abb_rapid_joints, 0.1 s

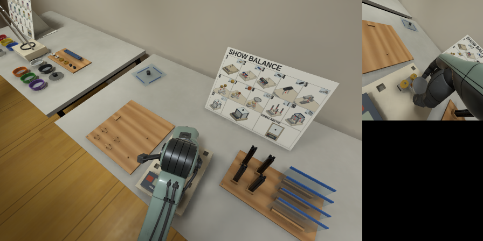R joints -30 9 114 9 -86 -13, 509 308 97, 2 2 -100, 71 71 2, 34, tips 19 19 149, 20 92 150, 8 54 78, -13 50 69. Torso joints 597. Base. Camera 347 68 661, 34 50 -79, 80 -60 -3
MoveAbsJ [-30.0,8.9,114.4,9.4,-86.1,-12.6], vmax, fine, tool0;
g_MoveTo 34.4;
Set_thumb [19.4,19.2,148.9];
Set_index [19.7,91.8,149.6];
Set_middle [7.7,53.7,77.9];
Set_ring [-13.3,50.2,69.1];
Set_torso [596.8];
Set_base [0.0,0.0,0.0];

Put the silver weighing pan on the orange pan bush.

MoveAbsJ [-30.0,8.9,114.3,9.4,-85.9,-12.6], vmax, fine, tool0;
g_MoveTo 19.5;
Set_thumb [19.5,26.0,148.4];
Set_index [19.7,86.2,149.5];
Set_middle [7.7,53.8,78.0];
Set_ring [-13.3,50.3,69.0];
Set_base [0.1,0.0,0.0];
